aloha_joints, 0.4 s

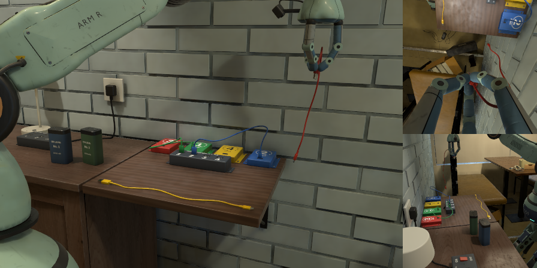R joints 51 46 30 7 98 -17, 413 -478 1109, 0 0 -100, 85 -52 0, 2, tips 0 -7 146, 9 3 147, -10 3 147. Torso joints 229. Base. Camera -418 -411 1159, 94 22 -26, 23 -97 1
[0.883, 0.795, 0.516, 0.130, 1.718, -0.305, 0.02, 0.000, -0.007, 0.146, 0.009, 0.003, 0.147, -0.010, 0.003, 0.147, 0.229, 0.000, 0.000, 0.000]

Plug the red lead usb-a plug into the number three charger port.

[0.876, 0.786, 0.532, 0.128, 1.702, -0.034, 0.00, 0.000, -0.004, 0.145, -0.001, 0.000, 0.142, 0.000, -0.001, 0.142, 0.229, 0.000, 0.000, 0.000]
